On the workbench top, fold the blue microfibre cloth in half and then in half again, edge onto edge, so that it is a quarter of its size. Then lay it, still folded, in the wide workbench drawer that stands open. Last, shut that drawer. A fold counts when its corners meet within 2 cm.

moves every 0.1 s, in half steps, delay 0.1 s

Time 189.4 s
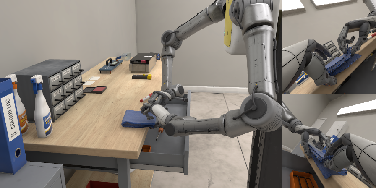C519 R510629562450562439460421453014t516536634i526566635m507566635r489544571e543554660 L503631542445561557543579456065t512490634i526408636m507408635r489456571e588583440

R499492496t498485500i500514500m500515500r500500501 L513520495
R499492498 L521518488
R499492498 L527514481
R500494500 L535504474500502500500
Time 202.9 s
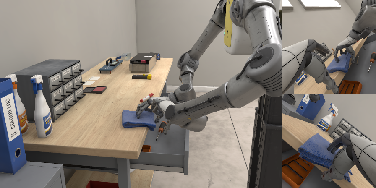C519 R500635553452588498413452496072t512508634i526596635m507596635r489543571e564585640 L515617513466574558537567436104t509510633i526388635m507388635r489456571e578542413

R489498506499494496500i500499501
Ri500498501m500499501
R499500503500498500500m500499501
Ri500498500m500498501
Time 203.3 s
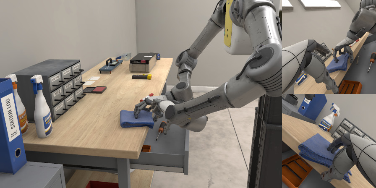C519 R499635553453588496412453494070t512508634i525595636m507595635r489543571e563584641 L515617513466574558537567436104t509510633i526388635m507388635r489456571e578542413

R501500502
hold
R503498501501500502500m500499500
R504494500498500507500
R511490500499500513500i500498500
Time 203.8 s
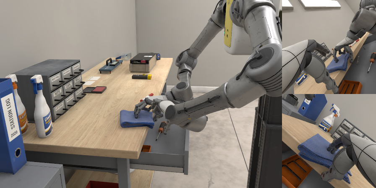C519 R499634553450587496414450494070t512508634i525594635m507594636r489543571e563584641 L515617513466574558537567436104t509510633i526388635m507388635r489456571e578542413

R519486499499500520500
R522486496498500522500i500499500
R522490496499500522500i500501500
R518494497500500517500
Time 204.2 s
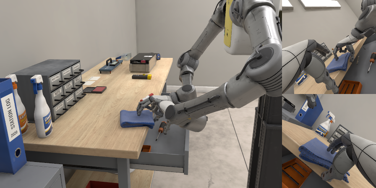C519 R502632553439579496421439494069t512508634i525593635m507593636r489543571e566586641 L515617513466574558537567436104t509510633i526388635m507388635r489456571e578542413

R511498500499500509500
hold
hold
hold
R499498513500500494500e490492512
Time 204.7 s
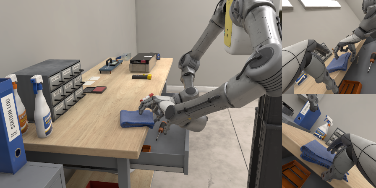C519 R503632553436577495424436494069t512508634i526593635m507593636r489543571e567587640 L515617513466574558537567436104t509510633i526388635m507388635r489456571e578542413

R497498527501500485500e489486528
R493498539502500478500e491482538
R492498541502500476500e492480537
R495504532501500480500e495484527
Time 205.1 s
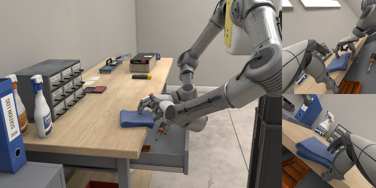C519 R502632559447585496415447493069t512508634i526593635m507593636r489543571e565583648 L515617513466574558537567436104t509510633i526388635m507388635r489456571e578542413

R499510522500500487500e497492516
R500512511500500494500
R501510508
R505506502500504500500m500500499
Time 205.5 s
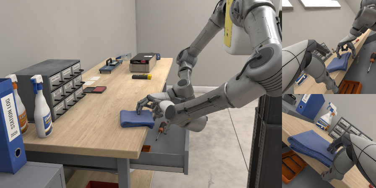C519 R501634562453588496412453493069t512508634i526594635m507593636r489543571e565582650 L515617513466574558537567436104t509510633i526388635m507388635r489456571e578542413

R511502500500508500500
R518500496500510500500
R523500493500512500500
R525500493500514500500
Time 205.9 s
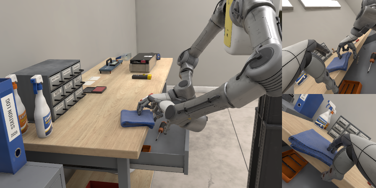C519 R504635562453588499412453498070t512508634i526595635m507595635r489543571e568585647 L515617513466574558537567436104t509510633i526388635m507388635r489456571e578542413

R525500493500514500500i500498500
R521500492502514499500e509514473
R517500494502512499500
R512500498m500498500
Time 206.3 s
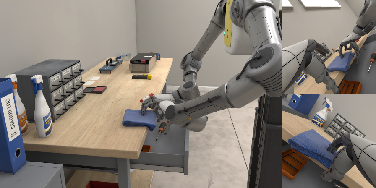C519 R508635560453588504412453507070t512508634i526594635m507595635r489543571e570589642 L515617513466574558537567436104t509510633i526388635m507388635r489456571e578542413

R508498499500504500500m500498501
R506494500499502503500m500497501
R506488500501500508500i500498501
R511484500501500515500
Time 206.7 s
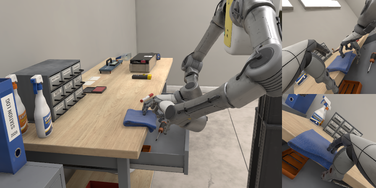C519 R509634560451587505414450509069t512508634i525593635m507593636r489543571e571589641 L515617513466574558537567436104t509510633i526388635m507388635r489456571e578542413

R515484501501500521500i500499500
R518488502502500523500i500501499m500501499
R516494503502500523500
R509498501501500515500i500501500
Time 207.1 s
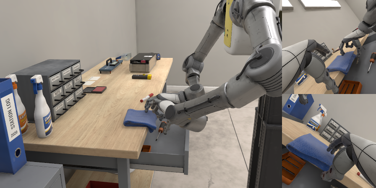C519 R512631560438578506422438508069t512508634i526593635m507593635r489543571e573591640 L515617513466574558537567436104t509510633i526388635m507388635r489456571e578542413

Rm500501500
hold
hold
R502496510500500506500t501504500i500497500m500496500e493494505
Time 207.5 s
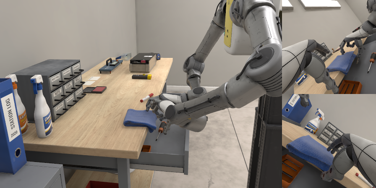C519 R512631560436577506424436508069t512508634i526593635m507594635r489543571e574591640 L515617513466574558537567436104t509510633i526388635m507388635r489456571e578542413

R503494518502500512500t501507500i500493500m500493500
R501494521501500515500t502510500i500490500m500490500
R499498520501500515500t502511500i500489500m500489500
R495500515502500512500t502510500i500489500m500489500
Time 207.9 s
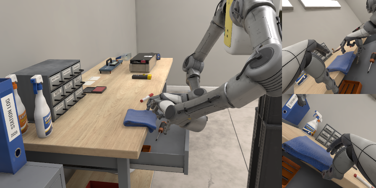C519 R511630563430571507429430507053t513516634i526585636m507585635r489543571e573590642 L515617513466574558537567436104t509510633i526388635m507388635r489456571e578542413

R493500509502500510500t501508500i500495500m500495500
R493498505500500511500t500502500i500495500m500496500
R495498504499500509500t500502500i500498500
R497494503500500506500
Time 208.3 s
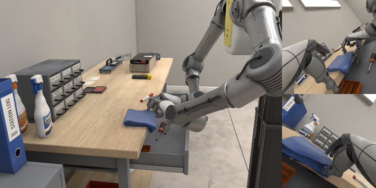C519 R509630564425565507435424507037t514524634i526577636m507577635r489543571e573590641 L515617513466574558537567436104t509510633i526388635m507388635r489456571e578542413

R497492503t500508499i500495499m500496499r500501498
R497490503t500502500i500499500m500499500r500500501
R497490503t500505499i500497499m500498499r500500499
R497490503t500498501i500502501m500502501r500500501
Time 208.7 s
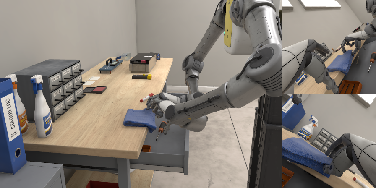C519 R508629565424564507436423507030t515527634i526574635m507574635r489543571e572589642 L515617513466574558537567436104t509510633i526388635m507388635r489456571e578542413

R497492503i500502500
R499494503t500497501r500500501
hold
hold
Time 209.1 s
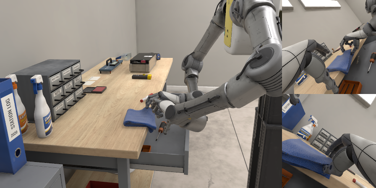C519 R507627565424564507436423507034t514525635i526576635m507576636r489543571e572589642 L515617513466574558537567436104t509510633i526388635m507388635r489456571e578542413

hold
R503500501t501505500i500497500m500496500
R504500500t501507500i500496500m500494500
R504502500
R505504502t501506500i500496501m500494500
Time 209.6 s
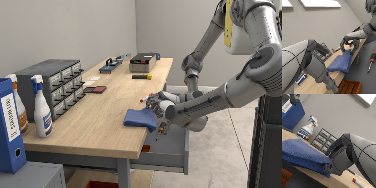C519 R508628565424564507436423507025t515530635i526572635m507571636r489543571e572589642 L515617513466574558537567436104t509510633i526388635m507388635r489456571e578542413

R507504502t501506500i500496501m500494500
R507504502t501506500i500495500m500494500
R506504500t501506499i500493499m500494499
R506504500t501506499i500493499m500494499
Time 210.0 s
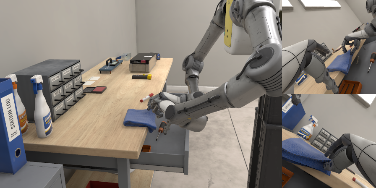C519 R509629565424564507436423507014t516535635i526567636m507565636r489543571e573590642 L515617513466574558537567436104t509510633i526388635m507388635r489456571e578542413

R505504502t501506500i500494500m500494500e494500496
R505504502t501505500i500494500m500494500
R505504502t501506500i500494500m500493500
Rt501504499i500493499m500492498
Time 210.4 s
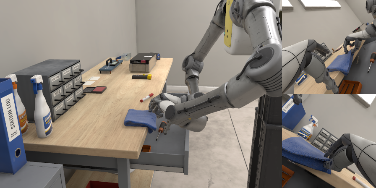C519 R509630565424564507436423507008t516537635i526561636m507561637r489543571e572590642 L515617513466574558537567436104t509510633i526388635m507388635r489456571e578542413

Ri499492499m499491498
R503500501i499493499m499495498
Ri499493499
Rt501509498i499497499m500494497
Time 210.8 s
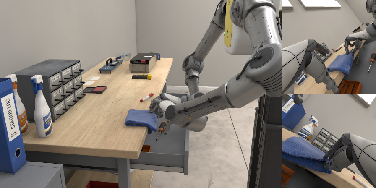C519 R510630565424564507436423507004t516536636i526555636m507558637r489543571e573590642 L515617513466574558537567436104t509510633i526388635m507388635r489456571e578542413

Rt502515496i498495498m499492496r500500497
Rt502520494i498494497m499489495
Rt502521494i498493497r500500497
Rt502521493r500500497
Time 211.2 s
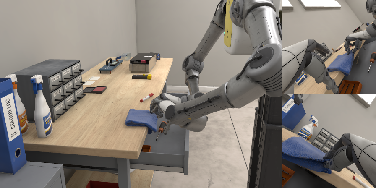C519 R510630565424564507436423507002t516537636i525554635m507557637r489543569e573590642 L515617513466574558537567436104t509510633i526388635m507388635r489456571e578542413

Rt502520494i499497499
R500494500t501510496i501505501m500500497r500500499
R499488498t498492499i501517502m500517500r500500503
R501488497t497479499i502528501m500526499r500500505
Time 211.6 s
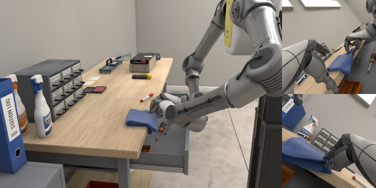C519 R510629564424564507436423507005t516538635i526559637m507561636r489543567e572590642 L515617513466574558537567436104t509510633i526388635m507388635r489456571e578542413

R503488497t496475499i501529498m499523499
R505490496t497482499i499519498m500517499
R507494495500500500500t499493499m500507499
R511498496t500499500m500503500
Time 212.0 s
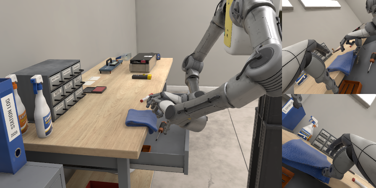C519 R510627563424564508436423506056t513514634i526586636m507586635r489544571e572590641 L515617513466574558537567436104t509510633i526388635m507388635r489456571e578542413

R515500494
R517502494499500498500
R519502493500500496500
R521502492500500496500
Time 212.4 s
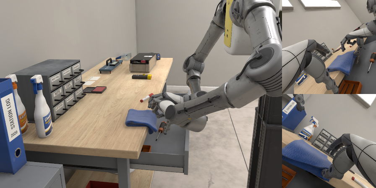C519 R513628562425566507435424506056t513514634i525586636m507587635r489544571e574591640 L515617513466574558537567436104t509510633i526388635m507388635r489456571e578542413

R519502489499500496500
R515504484498500494500
R511506479499500492500e499504479
R505508473500500489500e495502474
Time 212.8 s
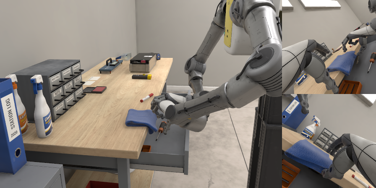C519 R516629558428569507432427507056t513515634i525586636m507587635r489544571e575592637 L515617513466574558537567436104t509510633i526388635m507388635r489456571e578542413

R497510469500500487500e496502472
R493510470498500488500e496504472
R491508476498500490500
R491502482499500492500
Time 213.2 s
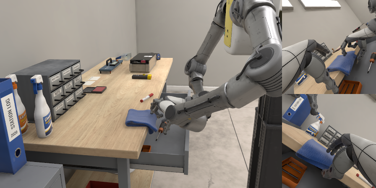C519 R515632552434575507426433507056t513515634i525586636m507587635r489544571e575593632 L515617513466574558537567436104t509510633i526388635m507388635r489456571e578543413

R492500490498500494500
R497500497499500496500
hold
hold
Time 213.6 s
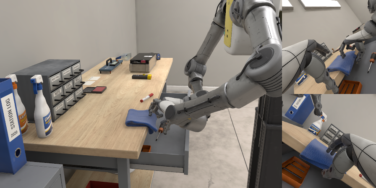C519 R514632550436577507424436508056t513515634i525586636m507587635r489544571e574593630 L515617513466574558537567436104t509510633i526388635m507388635r489456571e578542413

R494500507498498490500t500499500i500501500m500501500
R486502509498496477500
R485502510497496475500
R486504507497498480500
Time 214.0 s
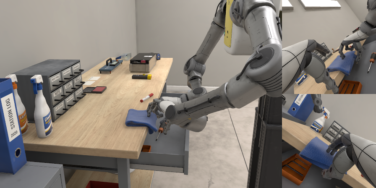C519 R511633551446584505416446507057t513514634i525587636m507587635r489544571e573592633 L515617513466574558537567436104t509510633i526388635m507388635r489456571e578542413

R491504505498500488500
R497502503500500494500
R497502503e491494499
R493500503e489494498
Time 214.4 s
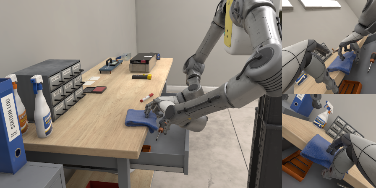C519 R510634552451587504413451507057t513514634i525587636m507587635r489544571e572591634 L515617513466574558537567436104t509510633i526388635m507388635r489456571e578542413

R489500504e490494497
R487502505m500501501e491496499
R487502505
R493500503500500504500i501501500
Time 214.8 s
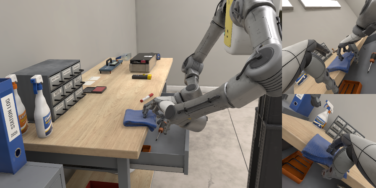C519 R507635552451587504413451507058t513514634i525588636m507588635r489544571e570590634 L515617513466574558537567436104t509510633i526388635m507388635r489456571e578543413

R503498501501500515500
R511498500503500525500
R513502500505500530500
R511504500507498531500
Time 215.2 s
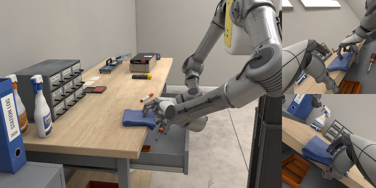C519 R507634552439579506422438506058t513514634i526588636m507588636r489544571e572591633 L515617513466574558537567436104t509510633i526388635m507388635r489456571e578542413

R504506500513494529500i499499500
R494506502517492523500e482492487
R484502502519492516500m500499499
R478498499519492510500
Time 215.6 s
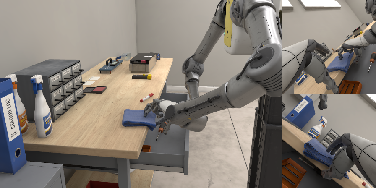C519 R506635553425566511434425495058t513514634i525588636m507588636r489544571e569590630 L515617513466574558537567436104t509510633i526388635m507388635r489456571e578542413

R478494499515494505500
R484492502510496503500
R493494503
hold
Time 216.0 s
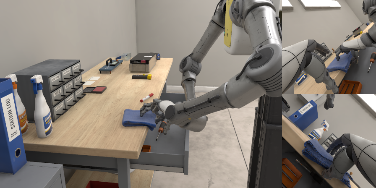C519 R502634552423562513436424486058t512513634i525588636m507587635r489544571e567589630 L515617513466574558537567436104t509510633i526388635m507388635r489456571e578542413

Rt500501500
R501498502
R503498501i500498500m500499500 L501500504t500499501i500504501m500501500
R507498502497498499500i500495500m500495500 L500504511501498497500t501495501i500508501m500505500
R512498504493496498500t500504500i500498500m500499500r500500499 L499510520503496497500t501492501i500511501m500508500
R520500508489494500500t501510500i500497500m500497500r500500497 L497516533507494495500t502490500i500511500m500511500
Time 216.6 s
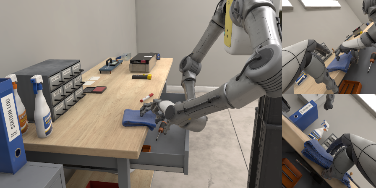C519 R502634552423563512436425487055t513514634i525585636m507585635r489544571e567589631 L515618514466574558539567437098t509507634i526394636m507391635r489456571e578545414

R527500509487492499500t501511499i500497499m500497499 L496522540509494495500t502490500i500510500m500511500
R527500509485492499500t501511498i500495499m500495499r500500497 L495524544508492493500t502491500i500509500m500511500
R524498508485490499500t500509498i500494499m500494499r500500497 L493526545508492493500t501496500i500503500m500505500
R521498511485490499500t500506499i500495500m500495500r500500497 L493526543509490495500t501496500i500503500m500505500
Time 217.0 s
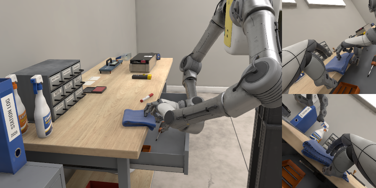C519 R508634554424565500436424491037t515527633i525580635m507580634r489544567e569589637 L513624523467572561546569444072t511494634i526407636m507405635r489456571e578556419

R519496512485490499500t499501500i500497500r500500497 L495528543509488497500t501497500m500503500
R519496512484490502500t499498501r500501497e497490527 L496530540509486497500t501497500
R518496513484490502500 L494530541510484498500t500497500m500502500r500500499
R516496513485490501500t499498501m500500501r500501500 L489528540508486499500t500492500i500503500m500504500r500500498
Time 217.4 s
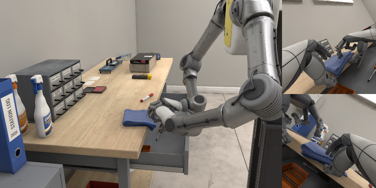C519 R511634555424564488436423495033t515528633i525577635m507577634r489544564e569587643 L511629531464569563552571452067t512491634i526408636m507408635r489456571e582569428

R515496511485492501500t499494501i500503501m500503501r500499506 L485526540506488500500t500501500i500499500m500501500r501500500
R512496510488492502500t499492501i500506501m500506501r500498507 L484518536504492500500t500501500i500500499m500499500r500500501
R509496507492494501500r500499506 L488508524i500499500m500498500
Ri500503500m500503500 L495500510500498500500
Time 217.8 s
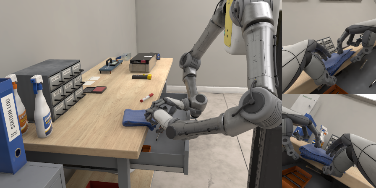C519 R514633557425562477437422498046t514520634i525582636m507582635r489543570e569586647 L507634539459566564555573460065t512490634i526408635m507409635r489456571e584578436

R503498501498500501500
hold
hold
L493500505t500498500i500501500m500503500
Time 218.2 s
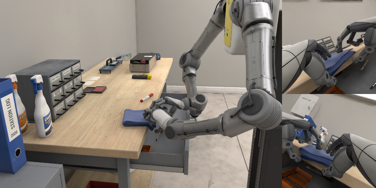C519 R514633557425561477437422499047t513519634i525583636m507583635r489543571e569586648 L507634539459566563555573460066t512490634i526408636m507408635r489456572e584578436

L486502509t501494500i500505500m500506500
L487502511t501491500i500508500m500509500
L492500512t502489500i500510500m500511500
L496498512t502490500i500511500m500511500
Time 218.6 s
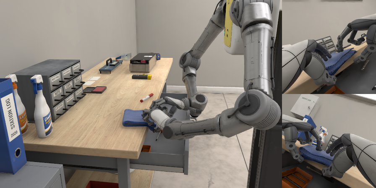C519 R514633557425562477437422499047t513519634i525583636m507583635r489543571e569586648 L504635541459566563555573460049t513482634i526416636m507417635r489456572e582579438

L500498511t502490500i500511500m500511500
L499496509t502491500i500511500m500512500
L501494508t502490500i500507499m500511499
L502492506500500500500t501492500i500508499m500507499
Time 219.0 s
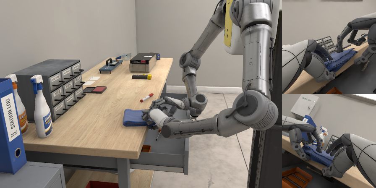C519 R514633557425561477437422499047t513519634i525583636m507583635r489543571e569586647 L504634543459566563555573460027t515471634i526427636m507428636r489456572e581580438

L502494506t501497500i500506499m500500499
L501494504t500497500
L503492503t500494498i499503499m500506498r500500499
L503492501t501486496i499506498m499510497r500500497
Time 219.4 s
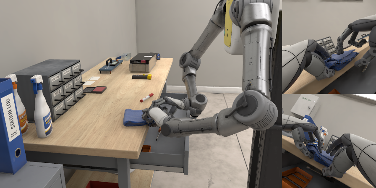C519 R514633557425561477437422499047t513519634i525583636m507583635r489543571e569586647 L504633543459566563555573460019t516466634i526432635m507429635r489456571e581580438

L503492501t502481493i498508497m499513496
L503492501t501484495r500500497
L504494500t501487495i499507498r500500497
L504494499t501488495r500500497
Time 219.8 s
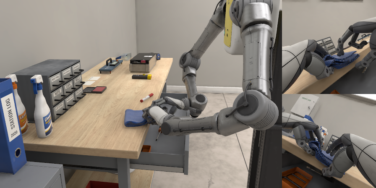C519 R514633557425561477437422499047t513519634i525583636m507583635r489543571e569586648 L504632543459566563555573460009t517460632i525434634m506435634r489456568e581579438

L504494499t501487495m500508497r500500497
Lt501488496r500499497
L504496500t501488496i499507498r500499497
Lt501488496m499507498r500499497
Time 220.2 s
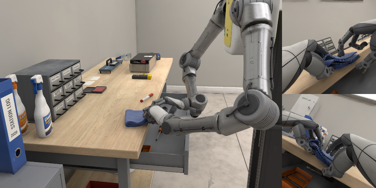C519 R514633557425561477437422499047t513519634i525583636m507583635r489543571e569586648 L504631543459566563555573460009t517460632i525434634m507436634r489456564e582579437

Lt500489497r500499497
Lt500490497i499506498m500506498
Lt500491498i499505499m500505498r500499498
R501498502498500501500t501503500i500498500m500498500 Lt500494498i500504499m500504498r500499499
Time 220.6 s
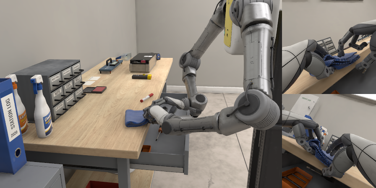C519 R514633557425561477437422499047t513519634i525583636m507583635r489543571e569586648 L504631543459566563555573460009t517461633i525434635m507436635r489454561e582579437

R496500501485502506500t501506500i500495500m500495500 Lt500495499i500503500m500503499
R494504500474502510500t501506500i500495500 Lt500497499
R493502498479502508500t501505500i500495500m500495500 Lt500498500i499502500m500502500r500500501
R492498495t501504500i500495500m500495500 Lt500499500r500501502
